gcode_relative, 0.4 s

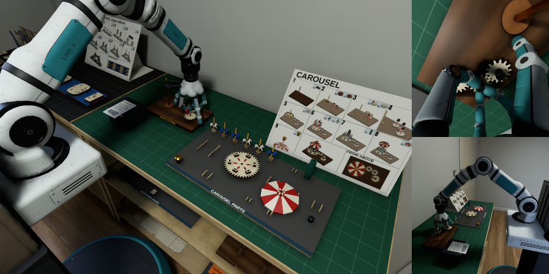R 665 21 32, 1 0 -100, 97 -25 1, 10, tips 0 -13 131, 90 -29 145, 8 11 131, -8 10 132, -99 -32 140. Base. Camera -31 -570 644, 61 45 -65, 60 -80 1

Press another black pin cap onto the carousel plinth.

G91 G1 X1.4 Y0.0 Z13.0 A0.0 B0.0 C0.0 S0.0
